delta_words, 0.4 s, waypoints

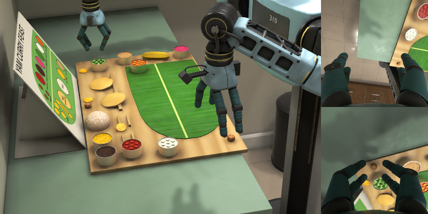R -257 770 1747, 1 100 0, 100 -1 -7, 35, tips 19 -26 131, 19 25 131, -19 25 131, -19 -26 131. L 107 631 1025, 0 100 0, -36 0 93, 112, tips 19 66 131, 19 -66 131, -19 -66 131, -19 66 131. Base. Camera 843, -2 51 86, 100 3 0

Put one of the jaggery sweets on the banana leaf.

R down 45 away 2 tipleft 1 open 1t500500499i500499500m500500500r500501499 L right 0 B500500500
